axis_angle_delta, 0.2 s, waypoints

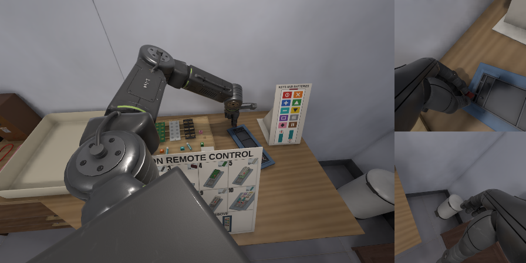R 505 -160 380, 0 0 -100, 100 0 0, 81, tips 13 -10 103, 18 89 104, 3 89 105, -11 90 102, -24 88 86. L 550 363 54, -10 -29 -95, -70 -66 27, 0, tips 13 -34 104, 20 -46 105, 5 -46 105, -9 -36 47, -18 -35 43. Base. Head 53 49. Camera 101 63 599, 39 52 -76, 80 -61 0

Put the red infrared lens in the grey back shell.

right position: 0.0 0.0 0.0; rotation: 0.35 -0.93 0.05 0.1
left position: 1.0 -0.4 -0.1; rotation: -0.09 0.02 1.00 13.1; thumb: 0.2 -1.1 -0.4; index: -0.1 0.7 -0.3; middle: -0.1 0.6 -0.3; ring: 0.1 0.1 0.1; little: 0.0 0.0 0.0
base: 0.0 0.0 0.1
